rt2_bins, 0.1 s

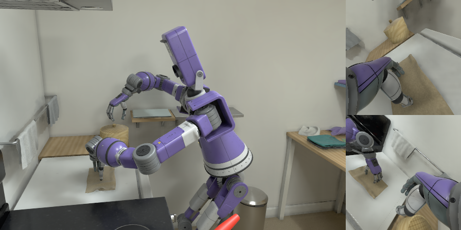R 453 -207 247, 0 0 -100, 95 30 1, 39, tips 15 20 124, 21 74 126, 4 74 125, -13 75 122. L 534 7 28, 0 0 -100, -11 99 0, 69, tips 15 -5 124, 21 -89 125, 4 -89 125, -13 -90 122. Base. Camera 381 1310 724, -15 -95 -29, -99 15 2

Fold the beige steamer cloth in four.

0 128 128 128 128 128 128 150 128 128 128 128 128 128 128 128 128 128 128 128 128 128 128 128 128 128 71 128 128 128 128 128 128 128 128 128 128 128 128 128 128 128
